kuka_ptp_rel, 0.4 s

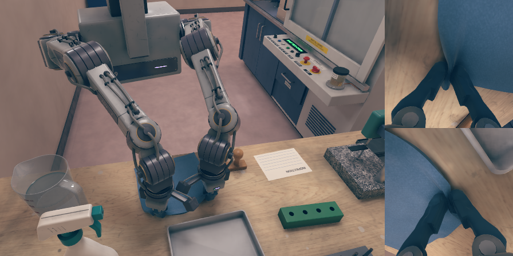R joints 109 -17 13 56 10 -55 -44, 486 -53 19, -6 0 -100, 83 -55 -5, 4. L joints 108 -23 -18 56 -40 -49 -45, 483 81 20, -6 0 -100, -100 3 6, 3. Torso joints 497. Base. Camera 856 -113 602, -71 28 -64, 36 93 1

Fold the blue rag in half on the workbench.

R: PTP_REL {A1 10.13, A2 1.00, A3 3.29, A4 12.96, A5 0.71, A6 7.78, A7 1.47}
R: GRIP(5.7)
L: PTP_REL {A1 13.19, A2 0.02, A3 11.97, A4 16.58, A5 16.13, A6 5.00, A7 -12.88}
L: GRIP(4.7)
